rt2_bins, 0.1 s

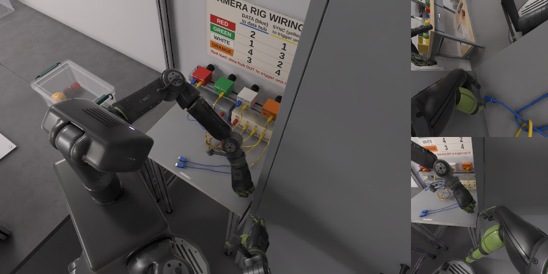R 312 -146 136, -14 61 -78, 98 22 0, 96, tips 15 -12 123, 21 106 124, 4 106 125, -13 107 122, -28 104 102. L 457 -1 30, 45 -17 -88, 65 74 19, 17, tips 15 -27 125, 14 -75 126, 6 -43 74, -10 -41 66, -21 -39 59. Base. Camera 61 -356 1085, 30 50 -81, 85 -53 -1

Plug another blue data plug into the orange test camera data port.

0 128 128 128 128 128 128 0 128 128 128 128 128 128 128 128 128 128 128 128 128 128 128 128 128 131 116 127 123 220 128 128 128 128 130 128 128 128 128 128 128 128 128 128 128 128 128 128
